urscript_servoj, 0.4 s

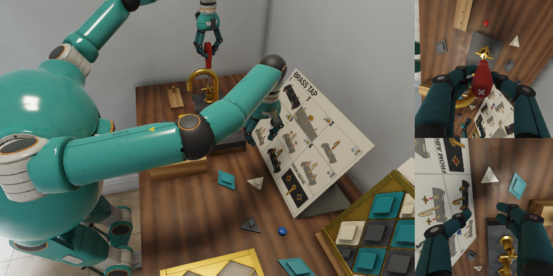R joints 112 32 -69 50 90 -97 -139, 632 -77 149, 0 0 -100, -100 -1 0, 44, tips 0 -31 146, 12 30 147, -12 30 147. L joints 134 73 -99 76 -65 97 46, 551 310 280, 0 0 -100, 96 29 0, 19, tips 0 18 145, 12 -19 146, -12 -17 146. Torso joints 427. Base. Camera 342 -656 692, 15 74 -65, 98 -21 -2
servoj([1.9560, 0.5644, -1.2059, 0.8670, 1.5723, -1.6977, -2.4241]) # right
rq_move(165) # right
set_thumb([0.000, -0.031, 0.146]) # right
set_index([0.012, 0.030, 0.147]) # right
set_middle([-0.012, 0.030, 0.147]) # right
servoj([2.3395, 1.2733, -1.7201, 1.3236, -1.1296, 1.6944, 0.7997]) # left
rq_move(217) # left
set_thumb([0.000, 0.018, 0.145]) # left
set_index([0.012, -0.019, 0.146]) # left
set_middle([-0.012, -0.017, 0.146]) # left
set_torso([0.427])
set_base([0.000, 0.000, 0.0000])

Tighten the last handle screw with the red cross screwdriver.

servoj([1.9606, 0.5651, -1.2051, 0.8663, 1.5724, -1.7001, -2.4239]) # right
rq_move(167) # right
servoj([2.2972, 1.2800, -1.6506, 1.3305, -1.1620, 1.7170, 0.1783]) # left
rq_move(247) # left
set_thumb([0.000, 0.009, 0.142]) # left
set_index([0.012, -0.009, 0.143]) # left
set_middle([-0.012, -0.013, 0.145]) # left
set_torso([0.426])
set_base([0.000, 0.000, 0.0005])
